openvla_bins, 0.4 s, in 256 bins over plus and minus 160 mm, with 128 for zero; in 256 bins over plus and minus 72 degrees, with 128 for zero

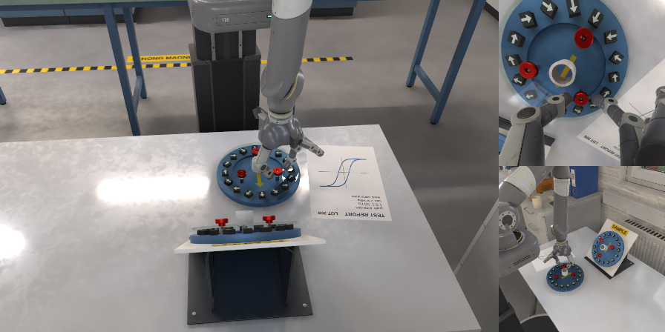R 80 5 1167, 2 72 69, 82 -41 40, 35, tips 0 -30 176, 30 124 157, 0 28 178, -30 124 157. Base. Camera 1600, 1 -73 -69

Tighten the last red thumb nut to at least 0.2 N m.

128 129 128 129 98 101 59 128 128 128 128 128 128 128 128 128 128 128 128 128 128 128
